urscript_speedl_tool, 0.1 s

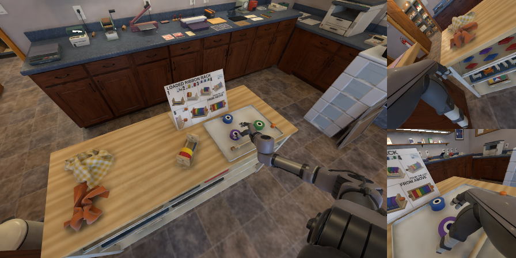R 278 712 540, -56 73 40, 53 -5 84, 93, tips 14 -8 124, 25 101 125, 5 101 125, -20 145 97, -44 122 86. L -426 721 -200, 0 100 0, 67 0 -74, 96, tips 15 12 123, 26 -105 124, 5 -106 125, -16 -106 122, -40 -102 103. Base. Head -42 52. Camera 786, 0 79 61, 100 0 0

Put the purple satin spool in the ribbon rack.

speedl(in_tool([-0.019, 0.002, 0.003, 0.00, 0.00, 0.00]), a=5) # right
rq_move(6) # right
set_thumb([0.000, 0.000, 0.000]) # right
set_index([0.000, 0.000, 0.000]) # right
set_middle([0.000, 0.000, 0.000]) # right
set_ring([0.000, 0.000, 0.000]) # right
set_little([0.000, 0.000, 0.000]) # right
speedl(in_tool([0.000, 0.000, 0.000, 0.00, 0.00, 0.00]), a=5) # left
rq_move(0) # left
set_thumb([0.000, 0.000, 0.000]) # left
set_index([0.000, 0.000, 0.000]) # left
set_middle([0.000, 0.000, 0.000]) # left
set_ring([0.000, 0.000, 0.000]) # left
set_little([0.000, 0.000, 0.000]) # left
set_base([0.000, 0.000, 0.00])
set_head([0.00, 0.00])
